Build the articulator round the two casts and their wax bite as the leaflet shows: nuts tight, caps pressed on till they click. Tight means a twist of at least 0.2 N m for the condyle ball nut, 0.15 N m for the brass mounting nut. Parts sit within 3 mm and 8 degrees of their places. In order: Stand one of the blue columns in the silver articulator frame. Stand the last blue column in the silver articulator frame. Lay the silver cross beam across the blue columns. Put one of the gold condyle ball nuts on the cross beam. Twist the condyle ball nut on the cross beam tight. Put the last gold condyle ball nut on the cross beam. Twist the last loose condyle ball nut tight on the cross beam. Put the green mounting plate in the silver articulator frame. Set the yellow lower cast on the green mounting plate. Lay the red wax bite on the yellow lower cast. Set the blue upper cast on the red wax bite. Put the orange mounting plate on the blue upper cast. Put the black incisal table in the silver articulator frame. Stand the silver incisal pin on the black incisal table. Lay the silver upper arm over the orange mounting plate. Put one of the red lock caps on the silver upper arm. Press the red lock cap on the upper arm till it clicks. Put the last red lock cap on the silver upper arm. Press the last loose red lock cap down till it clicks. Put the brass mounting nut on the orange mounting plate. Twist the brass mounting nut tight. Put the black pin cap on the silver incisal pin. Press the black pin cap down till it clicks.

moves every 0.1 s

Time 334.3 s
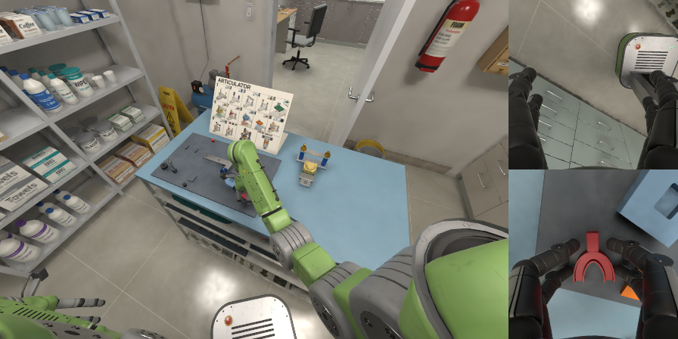C551 R488671354500600500504500600028t519478646i518522647m482534646r482466647e523630289 L376655252500600500599500517126t518574647i518426647m482426647r482574647e446620233 E490550

Rt500504500i500495500
Rt500504500i500495500
Rt500504500i500495500
Rt500504501i500495500
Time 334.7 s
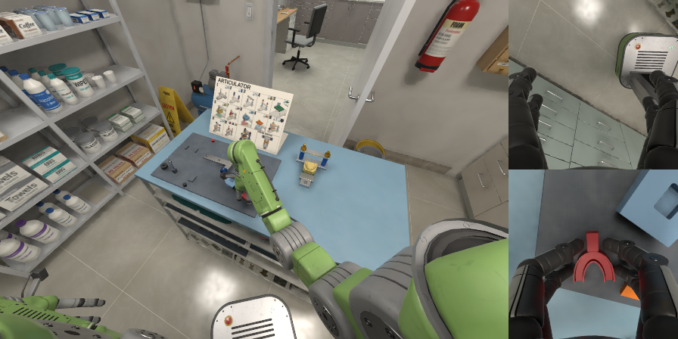C551 R488671354500600500504500600019t519483646i518518647m482534646r482466647e523630289 L376655252500600500599500517126t518574647i518426647m482426647r482574647e446620233 E490550

Rt500504501i500494500
Rt500504500i500494500
Rt500505500i500494500
Rt500506500i500494499
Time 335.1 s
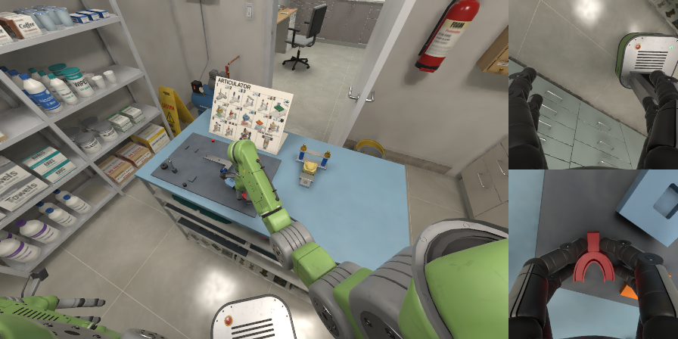C551 R488671354500600500504500600012t519487647i518515648m482534646r482466647e523630289 L376655252500600500599500517126t518574647i518426647m482426647r482574647e446620233 E490550

Rt500503499i500494498m500496500r500504500
Rt500507496i500486494m500488498r500512498
Rt500512493i500479489m500480495r500520495
Rt500513493i500478489m500480495r500520494
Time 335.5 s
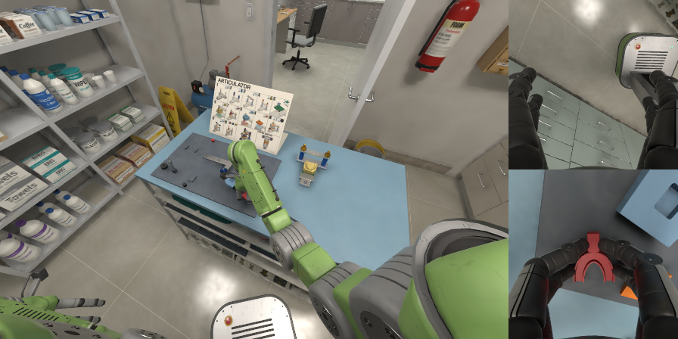C551 R488671354500600500504500600008t519488646i518513646m482532646r482469646e523630289 L376655252500600500599500517126t518574647i518426647m482426647r482574647e446620233 E490550

Ri500479490r500519495
Rt500508496i500486494m500488498r500512497
R501498499r500512498
R501495499
R501491499
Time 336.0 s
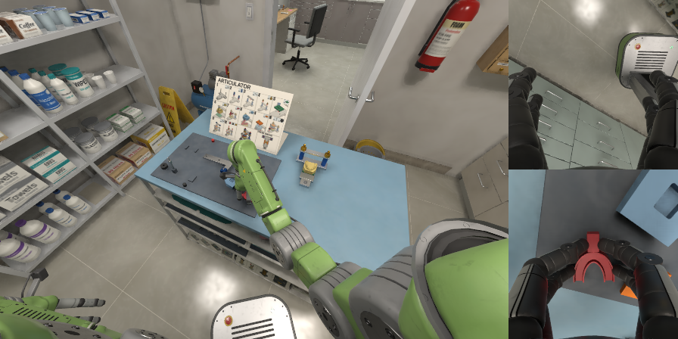C551 R488670354500600500504500600009t519488646i518513646m482532646r482468646e523630289 L376655251500600500599500517126t518574647i518426647m482426647r482574647e446620233 E490550

R501484499
R501477500
R501477500
R501482499
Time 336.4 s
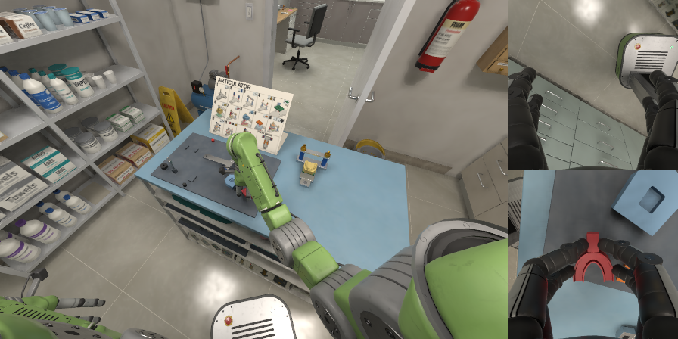C551 R488662354500600500504500600009t519488646i518513646m482532646r482468646e523626290 L376655251500600500599500517126t518574647i518426647m482426647r482574647e446620233 E490550

R501490499
hold
hold
hold
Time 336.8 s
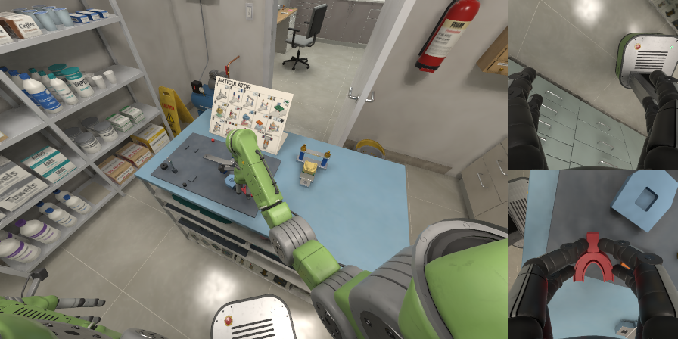C551 R488660354500600500504500600009t519488646i518513646m482532646r482468646e523624290 L376655252500600500599500517126t518574647i518426647m482426647r482574647e446620233 E490550

R508492502500497500500
R517485506500492500500
R532486511500485500500
R546491517500479500500
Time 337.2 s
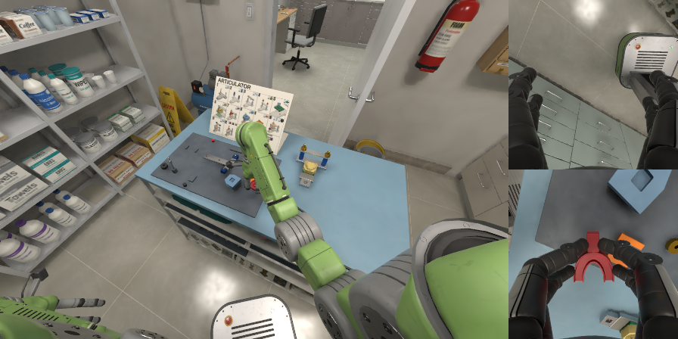C551 R498655358500600500488500599009t519488646i518513646m482532646r482468646e526620291 L377655252500600500599500517126t518574647i518426647m482426647r482574647e446620233 E490550

R553494520500476500500t500510496i500484494m500486497r500516496
R553495521500475499500t500511495i500483492m500484496r500518495
R553495521501475499500t500513495i500481492m500482496r500520495
R553495520501475499500i500481491r500519495
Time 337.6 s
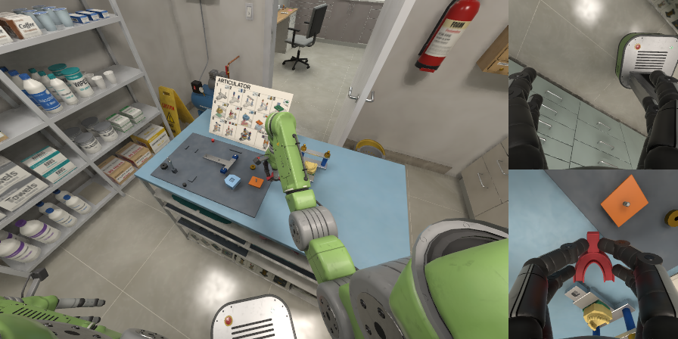C551 R521653367500600501452500588008t519488646i518513646m482532646r482469646e534616295 L376655251500600500599500517126t518574647i518426647m482426647r482574647e446620233 E490550

R553495520500474499500
R552495520500474499500
R552495520501475499500
R553496520501475500500
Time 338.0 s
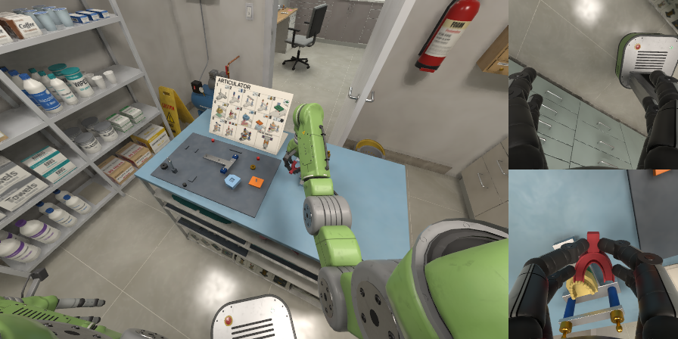C551 R543651376501600501423500564008t519488646i518513646m482532646r482469646e543611301 L376655251500600500599500517126t518574647i518426647m482426647r482574647e446620233 E490550

R551498520501476500500
R547501518501478499500
R531508512501484499500
R514513505501492499500
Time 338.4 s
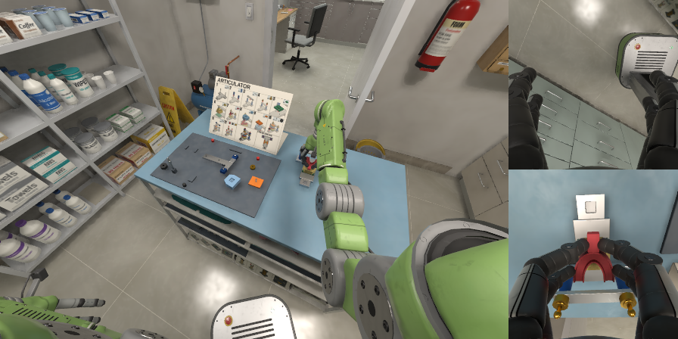C551 R560654383500600501408500540008t519488646i518513646m482531646r482469646e550607307 L376655251500600500599500517126t518574647i518426647m482426647r482574647e445620233 E490550

R504509500
Rt500510496i500484493m500485496r500516496
R499499499501500500500t500508497i500487495m500488498r500513498
R499500499501500500500
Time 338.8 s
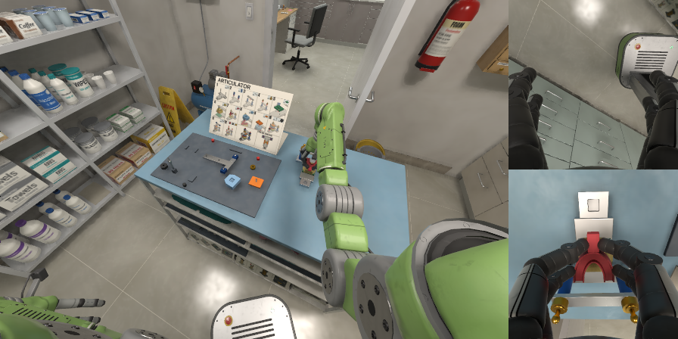C551 R561655384501600502408500539009t519488646i518513646m482532646r482468646e551608307 L376655251500600500599500517126t518574647i518426647m482426647r482574647e446620233 E490550

R500500499
Rr500513497
hold
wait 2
R499498498
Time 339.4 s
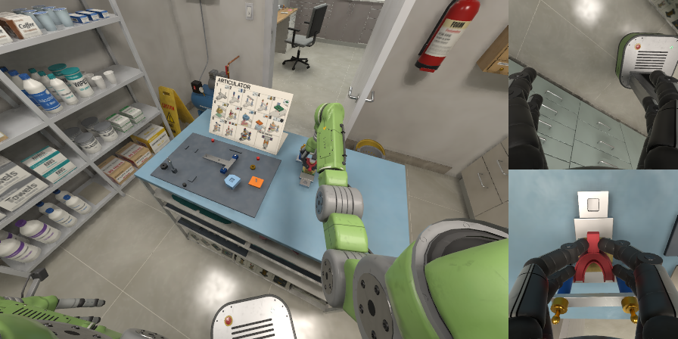C551 R561655383501600502408500539009t519488646i518513647m482532646r482469646e551609307 L376655251500600500599500517126t518574647i518426647m482426647r482574647e446620233 E490550

hold
hold
hold
R500503501
R500506501
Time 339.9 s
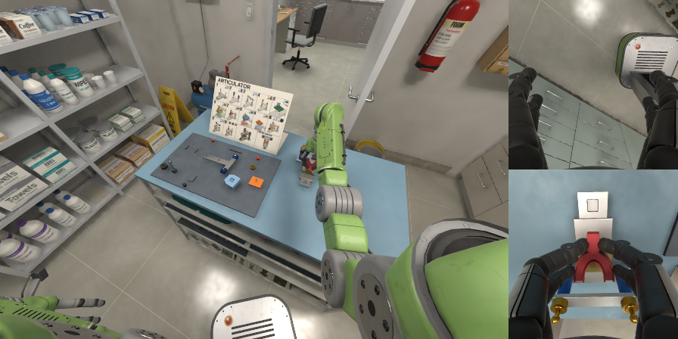C551 R560656384501600502408500539009t519488646i518513647m482532646r482469646e551609307 L376655251500600500599500517126t518574647i518426647m482426647r482574647e446620233 E490550

R500505501
hold
hold
hold
R500500498
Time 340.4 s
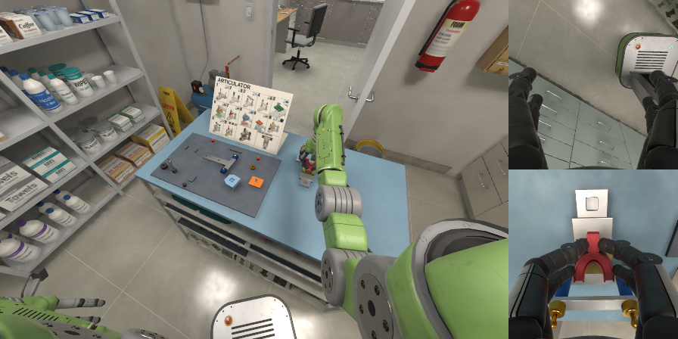C551 R560657384501600502408500539009t519488646i518513647m482532646r482469646e551609308 L376655251500600500599500517126t518574647i518426647m482426647r482574647e446620233 E490550

R501502498500499500500
R501504498
R500504498
R500503499
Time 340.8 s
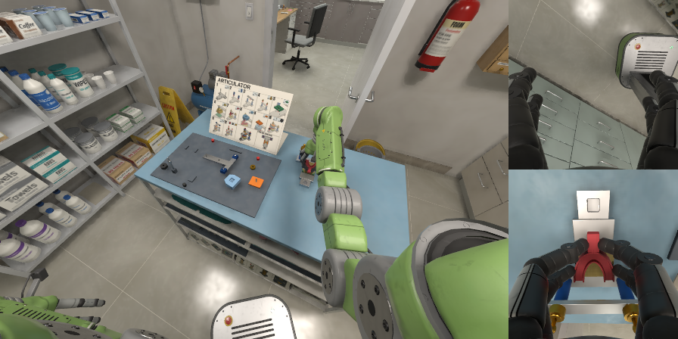C551 R561659384501600502408500538009t519488646i518513647m482532646r482469646e551610307 L376655251500600500599500517126t518574647i518426647m482426647r482574647e446620233 E490550

hold
Ri500486495m500486497r500514497
Ri500487495m500487497r500513497
Rt500506498i500490497m500490498r500510498
Rt500502499i500497499m500497499r500503499
Rt500499500i500501500m500501500r500499500
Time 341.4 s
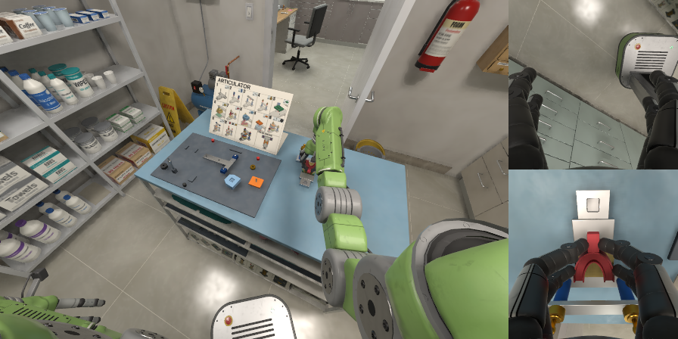C551 R561659384501600502408500538010t519488646i518513647m482532646r482468646e551610307 L376655251500600500599500517126t518574647i518426647m482426647r482574647e446620233 E490550

Rt500499500i500501500m500501500r500499500
Rt500498500i500502500m500502500r500498500
Rt500498500i500502500m500502500r500498500
Rt500492500i500507499m500506500r500494500
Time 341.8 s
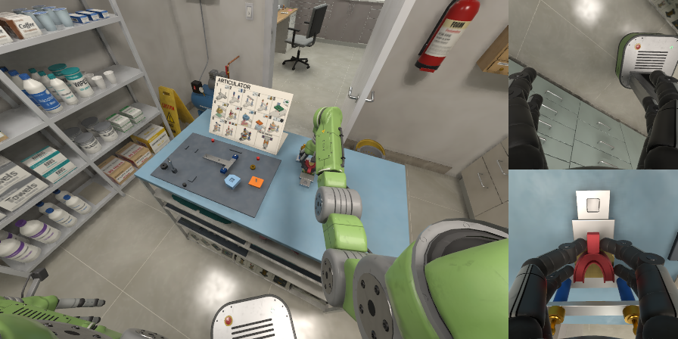C551 R561659384501600502408500538014t519485646i518516647m482534646r482466646e551610307 L376655251500600500599500517126t518574647i518426647m482426647r482574647e446620233 E490550

Rt500483500i500517499m500511500r500489500
Rt500479500i500521500m500515500r500485500
Rt500483500i500518500
Rt500490500m500506500r500494500
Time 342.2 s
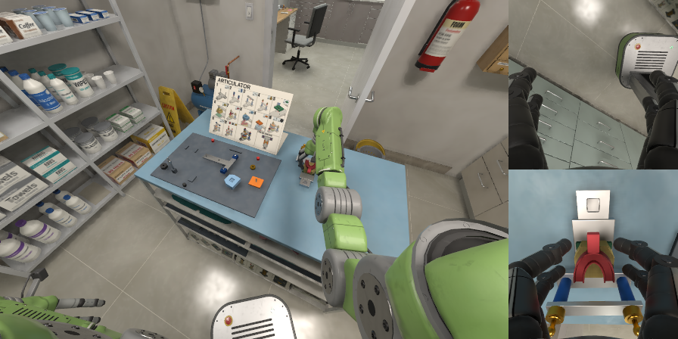C551 R561659384501600502408500538053t519465647i518534647m482547646r482453647e551610307 L376655251500600500599500517126t518574647i518426647m482426647r482574647e446620233 E490550

Rm500501500r500499500
R500498499m500498500r500503500
R500491499m500496500r500504500
R500484499m500495500r500505500
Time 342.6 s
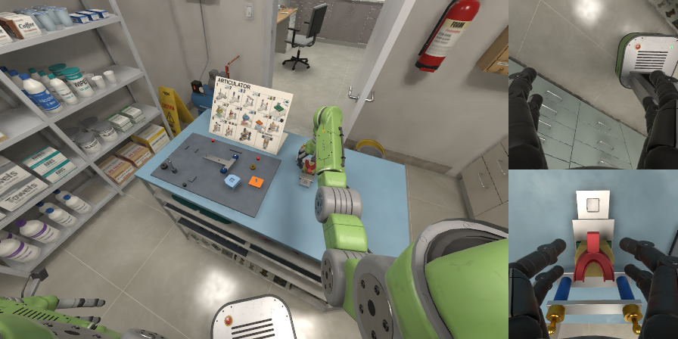C551 R560658384501600502408500538061t519461647i518539646m482548646r482453646e551610307 L376655251500600500599500517126t518574647i518426647m482426647r482574647e446620233 E490550

R500482499m500495500r500505500
R500484498m500495500r500505500
R500489498m500495500r500505500
R500496499m500496500
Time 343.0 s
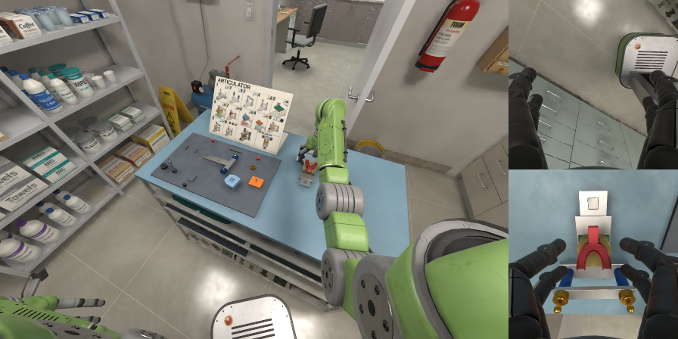C551 R561652384501600502408500538061t519461647i518539646m482542646r482459646e551607308 L376655251500600500599500517126t518574647i518426647m482426647r482574647e446620233 E490550

hold
hold
R493493498500497500500
R484488496500493500500t500497500i500503500m500502500r500498500
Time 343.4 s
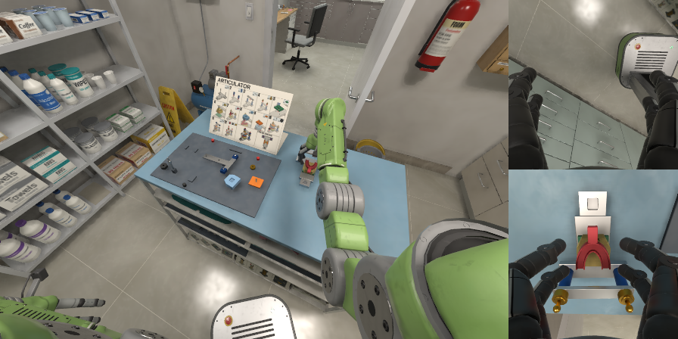C551 R559651384501600502407500537061t519461647i518539646m482540646r482461646e550606308 L376655251500600500599500517126t518574647i518426647m482426647r482574647e446620233 E490550

R469490493500486500500t500494500i500506500m500505500r500494500
R456494490500480500500i500506500
R449498490500477500500r500496500
R447500490499476500500
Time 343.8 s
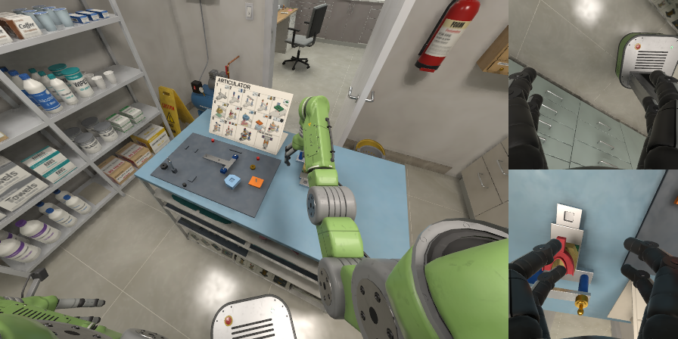C551 R542648381501600502401500510072t519456647i518544646m482544646r482455647e543606305 L376655251500600500599500517126t518574647i518426647m482426647r482574647e446620233 E490550

R447501490499476501500
R447500490499477501500
R448500490500477500500
R448500489500476500500e478496497
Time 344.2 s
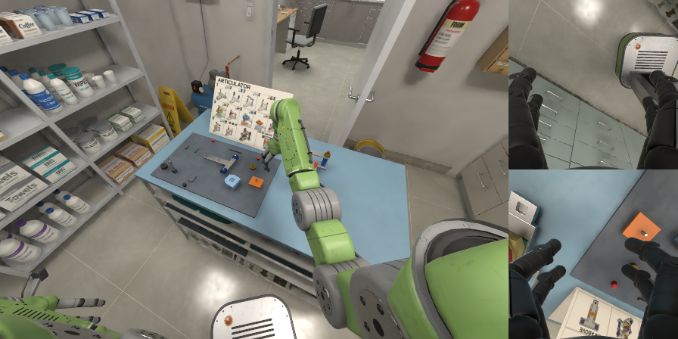C551 R519648377500600501403501475073t519455647i518545646m482544646r482455647e534605302 L376655251500600500599500517126t518574647i518426647m482426647r482574647e446620233 E490550

R448501489499476501500e478494498
R448500490500476501500e478494500
R448501490500477501500e477495500
R448501490500477500500
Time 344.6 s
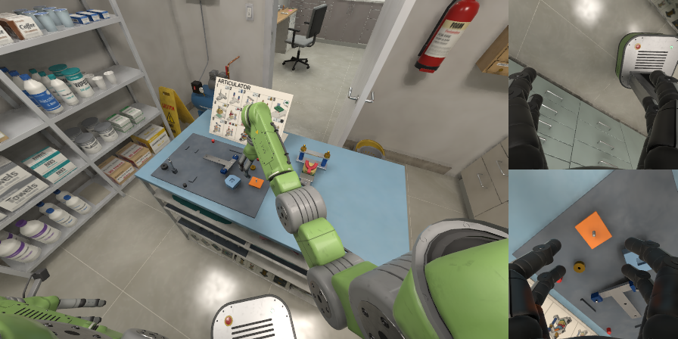C551 R496650373500600501418500442073t519455647i518545646m482544646r482455647e524604302 L376656251500600500599500517126t518574647i518426647m482426647r482574647e446621233 E490550

R449502490500477500500
R453504490500479500500
R467508493500484501500
R481510496500491501500
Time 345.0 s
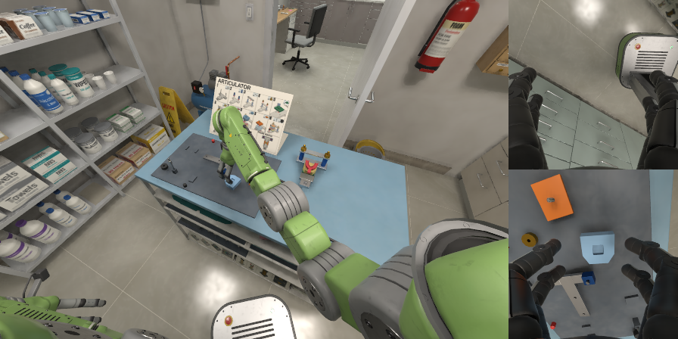C551 R477652369501600500440500420073t519455647i518545646m482544646r482455647e515602303 L377656251500600500599500517126t518574647i518426647m482426647r482574647e446621233 E490550

R493508497
R500502499501499501500
hold
hold
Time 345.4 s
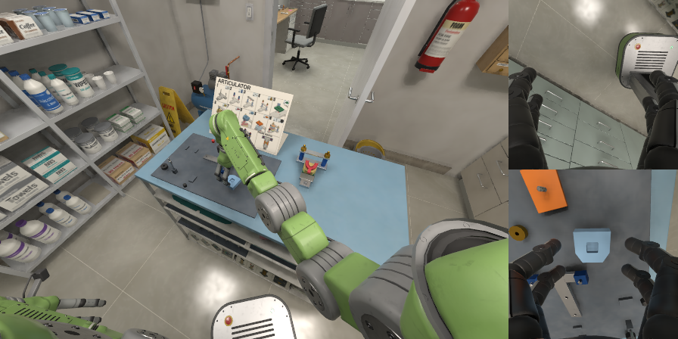C551 R474654369500600500442500418073t519455647i518545646m482544646r482455647e513603302 L377656251500600500599500517126t518574647i518426647m482426647r482574647e446621233 E490550

hold
hold
R502500499
hold
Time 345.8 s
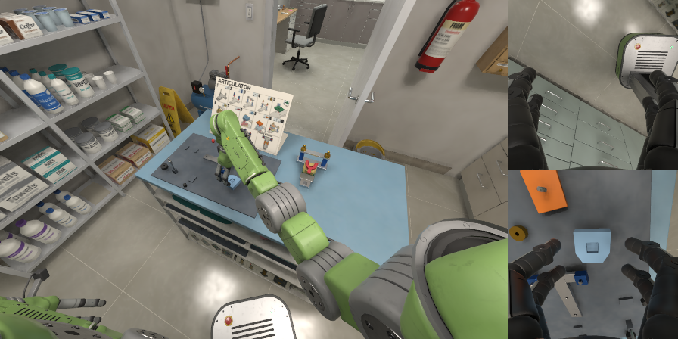C551 R475655369500600500442500418073t519455647i518545646m482544646r482455647e514603302 L377656251500600500599500517126t518574647i518426647m482426647r482574647e446621233 E490550

hold
R502499499
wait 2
R500510500
R500520501500501500500
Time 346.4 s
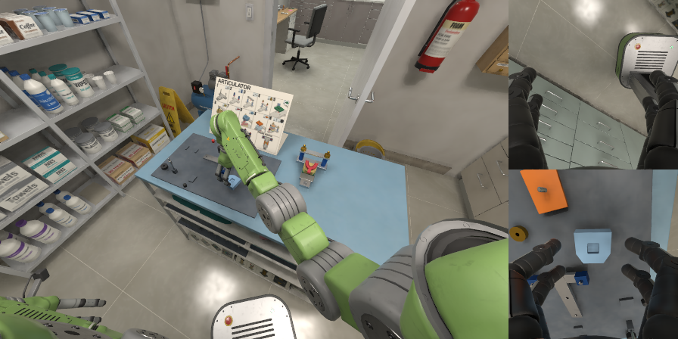C551 R475656369500600500442500418073t519455647i518545646m482544646r482455647e514604303 L376656251500600500599500517126t518574647i518426647m482426647r482574647e446621233 E490550

R500525501
R500524501
R500520500500500500500
R501514499
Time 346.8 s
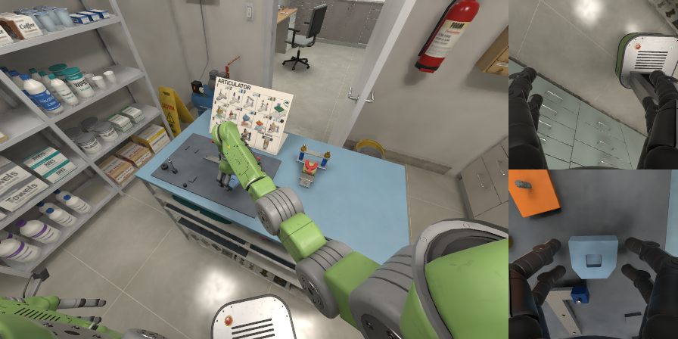C551 R474666369500600500442500419073t519455647i518545646m482544646r482455647e513608303 L376656251500600500599500517126t518574647i518426647m482426647r482574647e446621233 E490550

R501507498
hold
hold
Rt500503500i500497500m500497500r500503500
Rt500505500i500495500m500495500r500505500
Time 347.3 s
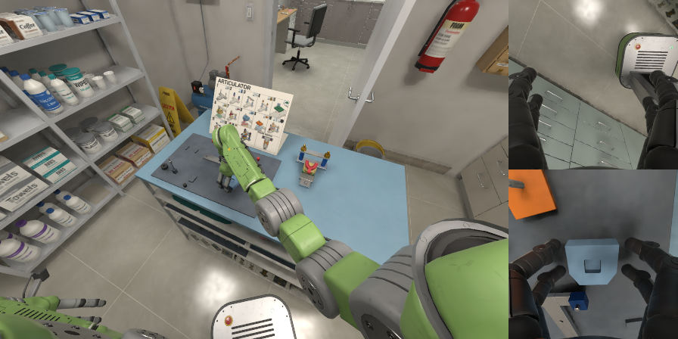C551 R474668369500600500442500419073t519456647i518544646m482544646r482456647e513609303 L376656251500600500599500517126t518574647i518426647m482426647r482574647e446621233 E490550

Ri500495500r500505500
Rt500505500i500495500m500495500r500505500
Rt500505500i500495500m500495500r500505500
Rt500505500i500495500m500495500r500505500
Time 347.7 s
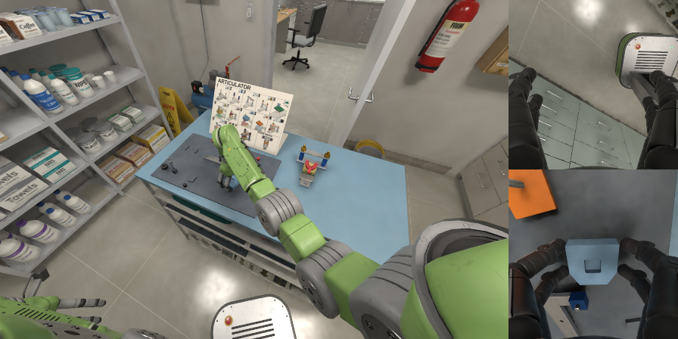C551 R474668369500600500442500419061t519462647i518539646m482538646r482461647e513609303 L376656251500600500599500517126t518574647i518426647m482426647r482574647e446621233 E490550

Rt500505500i500495500m500495500r500505500
Rt499500500i500495500m500495500r500505500
Rt500499500i500500501m500495500r500505500
Rt500506499i500492499m500493499r500508499
Rt500520495i500474493m500474493r500526493
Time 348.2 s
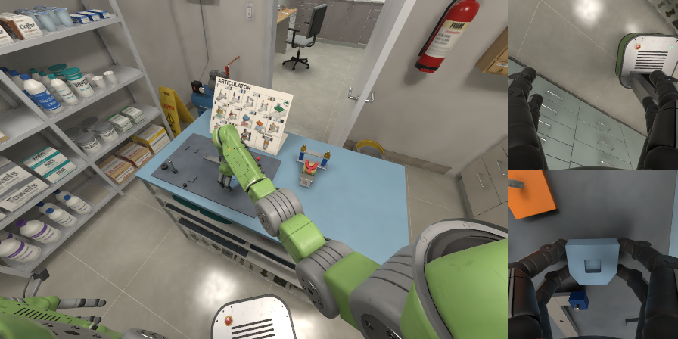C551 R474668369500600500442500419054t518465647i518535647m482534646r482466647e513609303 L377656251500600500599500517126t518574647i518426647m482426647r482574647e446621233 E490550

Rt500532489i500457483m500459483r500542483
Rt500535487i500453479m500454479r500546479
hold
Rt500533488r500544480
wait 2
R501495499
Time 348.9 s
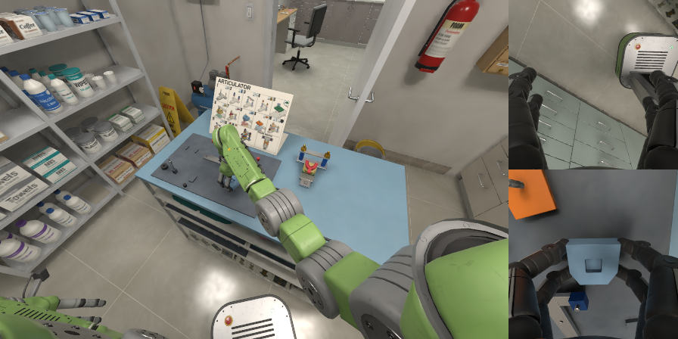C551 R474669369500600500442500419051t519467646i518534646m482532646r482469646e513609303 L377656251500600500599500517126t518574647i518426647m482426647r482574647e446621233 E490550

R501490500
R502483500
R502477499
R501477499
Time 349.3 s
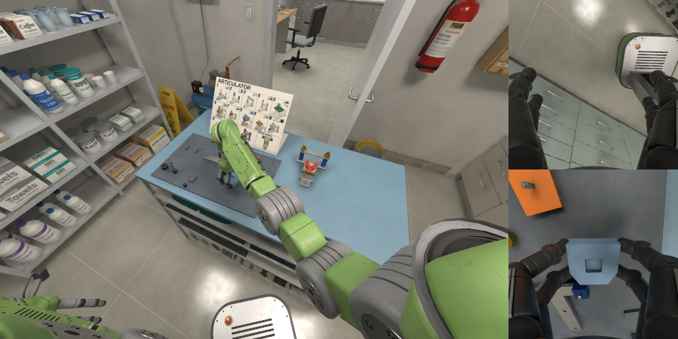C551 R474662369500600500441500419051t519467646i518534646m482532646r482469646e513607303 L377656251500600500599500517126t518574647i518426647m482426647r482574647e446621233 E490550

R501481499
R501488499
hold
hold
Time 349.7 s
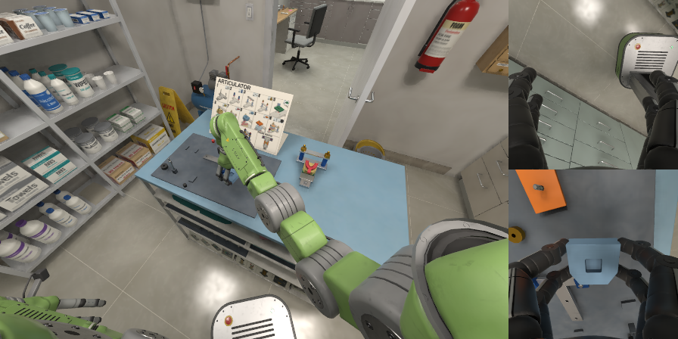C551 R474657369500600500441500419051t519467646i518534646m482532646r482469646e513604303 L377656251500600500599500517126t518574647i518426647m482426647r482574647e446621233 E490550

hold
R512498501500494500500
R525496504500486500500
R539494508500478500500
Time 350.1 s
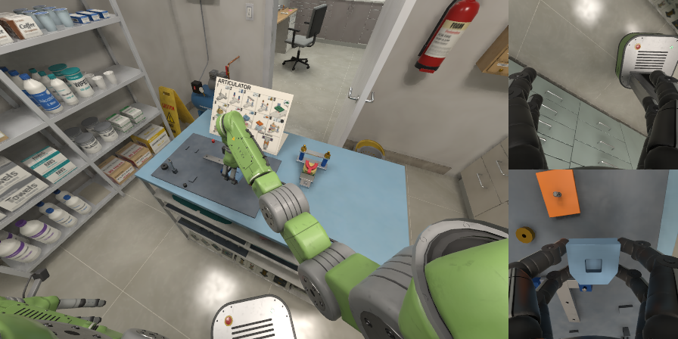C551 R481656371500600500454500411051t519467646i518534646m482532646r482469646e516604303 L377656251500600500599500517126t518574647i518426647m482426647r482574647e446621233 E490550

R550493510500472500500
R555493511500469500500
R555493512500469500500
R555492512500468500500
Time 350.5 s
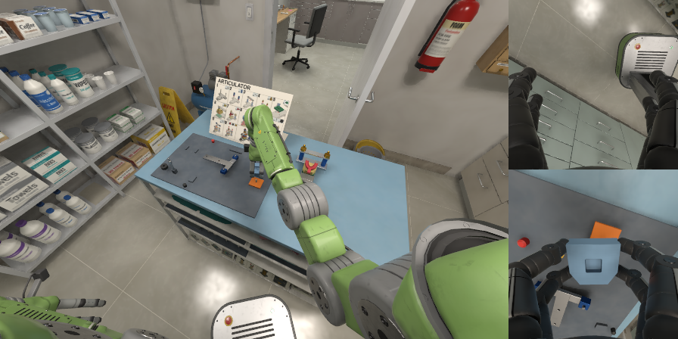C551 R504654376500600500497500400051t519467646i518534646m482532646r482469646e526602303 L376656251500600500599500517126t518574647i518426647m482426647r482574647e446621233 E490550

R555492512500468499500
R554493512500468499500e522494506
R554492512500468499500e522496508
R555492511500468499500e522496509
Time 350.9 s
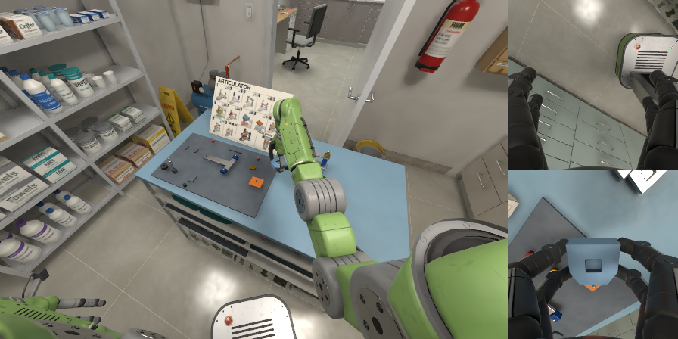C551 R528650382500600500544500410051t519467646i518534646m482532646r482469646e536599305 L376656251500600500599500517126t518574647i518426647m482426647r482574647e446621233 E490550

R555492511500468500500e522495509
R555493511500468500500e523495511
R554492512501469499500e523495512
R552495511501469499500e523495512
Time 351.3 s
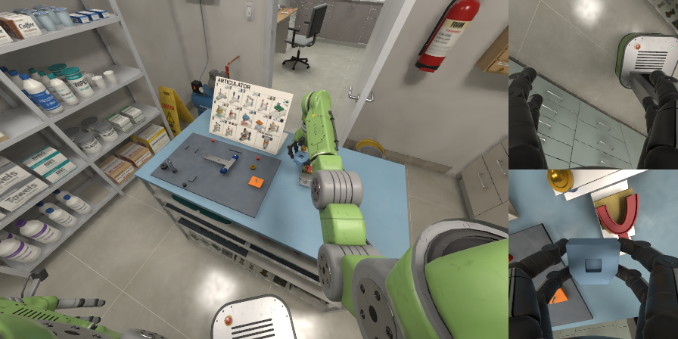C551 R551647387500600500580500440051t519467646i518534646m482532646r482469646e546596310 L376655251500600500598500517126t518574647i518426647m482426647r482574647e446620233 E490550

R548498510501472500500e522495512
R532506506501481500500
R516512502501490499500
R505509500
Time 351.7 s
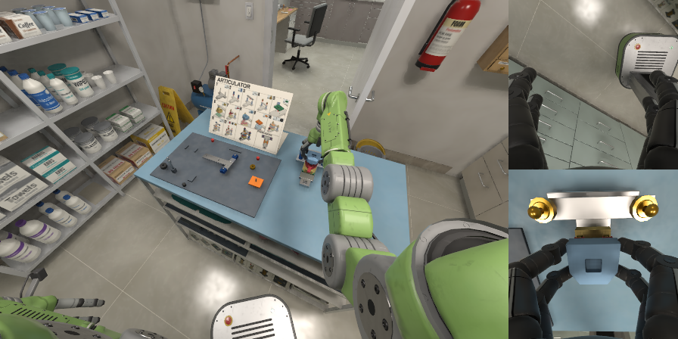C551 R563650390500600501592500462051t519467646i518534646m482532646r482469646e552595313 L376654251500600500599500517126t518574647i518426647m482426647r482574647e445620233 E490550

Re500507501 Le500499500
hold
hold
R498502497i501453479m501456480r501543481
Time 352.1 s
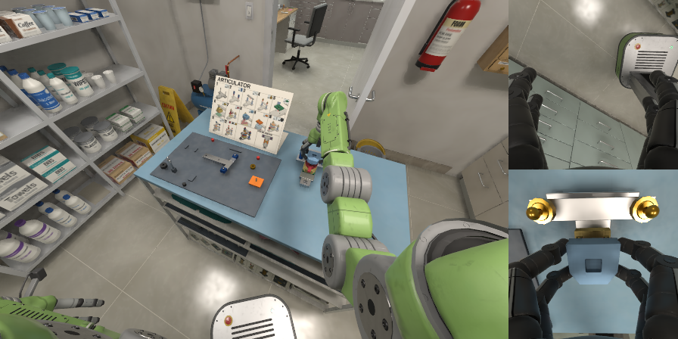C551 R563650390501600501592500461051t519467646i518534646m482532646r482469646e553596313 L376654251500600500599500517126t518574647i518426647m482426647r482574647e446619233 E490550

R497505495500499500500i501453479m501456480r501543481
Ri501453479m501456479r501543480
R499500498i501453479m501456479r501543480
Ri501453479m501456479r501543480
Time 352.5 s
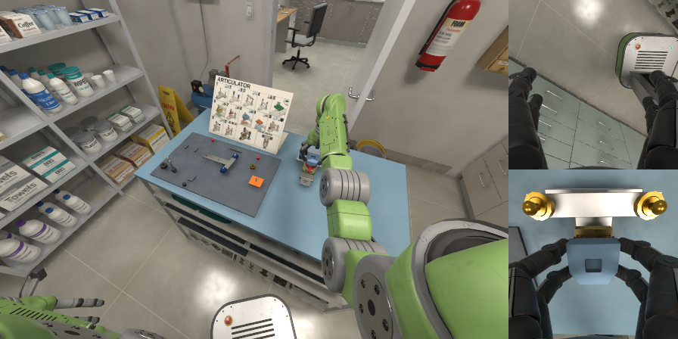C551 R562652389501600501593500462051t519467646i518534646m482531646r482469646e552598312 L376654251500600500599500517126t518574647i518426647m482426647r482574647e446619233 E490550

Ri501453479m501456480r501543481
Ri501453479m501456480r501543481
Ri501453479m501456480r501543481
Ri501453479m501456480r501543481
R499498498i501453479m501456480r502543481
Ri502453479m502456480r502543481
Ri502453479m502456480r502543481
Ri502453479m502456480r502543481
Ri502453479m502456480r502543481
R501500499i502453479m502456480r502543481
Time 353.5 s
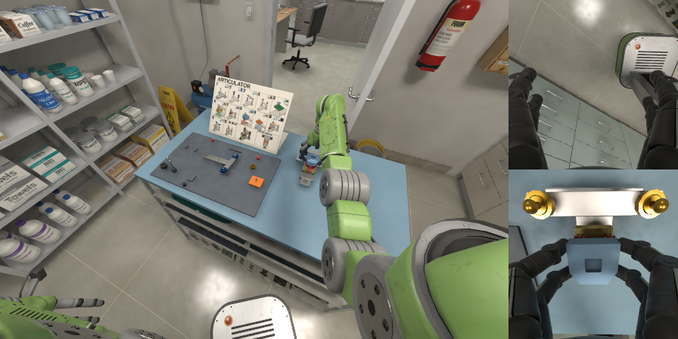C551 R562652389501600501593500462051t519467646i518534646m482531646r482469646e552598312 L376654251500600500599500517126t518574647i518426647m482426647r482574647e446619233 E490550

R501502499i502453479m502456480r502543481
R501503499i502453479m502456480r502543481
R501504499i502453479m502456480r502543481
R501504499i502453479m502456480r502543481
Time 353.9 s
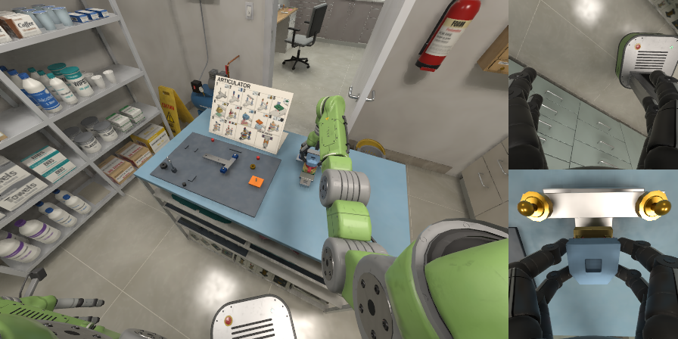C551 R562653389500600501593500462051t519467646i518534646m482531646r482469646e552599312 L376654251500600500599500517126t518574647i518426647m482426647r482574647e446619233 E490550

Ri502453479m502456480r502543481
Rt499533488i502453479m502456480r502543481
Ri502453479m502456480r502543481
Ri502453479m502456480r502543481
Rt499517496i501474493m501476493r501524493
Rt501500500i500499500m500499500r500501500
Rt500499500i500501500m500501500r500499500
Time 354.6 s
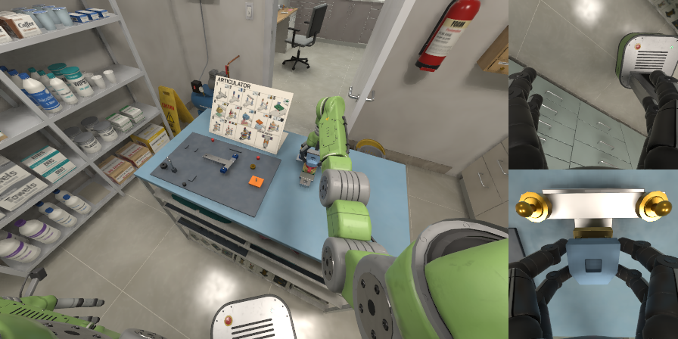C551 R563653389501600501593500462054t519465646i518535646m482533646r482467646e552599312 L376654251500600500599500517126t518574647i518426647m482426647r482574647e446619233 E490550

Rt500499500i500501500m500501500r500499500
Rt500499500i500501500m500501500r500499500
R500501499t500498500i500502500m500502500r500498500
Rt500493500i500507500m500508500r500491500
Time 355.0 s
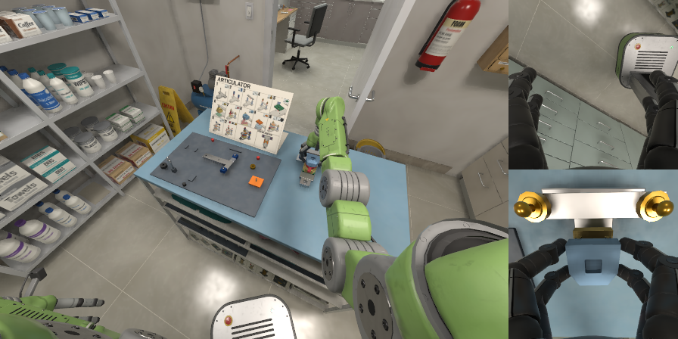C551 R562654389501600501593500462058t519463646i518537646m482535646r482465646e552599312 L376654251500600500599500517126t518574647i518426647m482426647r482574647e446619233 E490550

Rt500493500m500510500r500490500
Rt499496500i500504500m500506500r500493500
Rr500498500
R500493498
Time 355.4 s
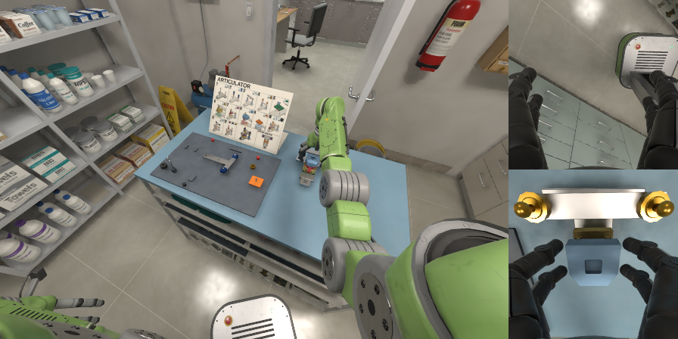C551 R562654389501600501593500462068t518458646i518542646m482542646r482457646e552599312 L376654251500600500599500517126t518574647i518426647m482426647r482574647e446619233 E490550

R500484499
R494476495
R484473488
R473480481500501500500t500498500i500502500m500502500r500498500
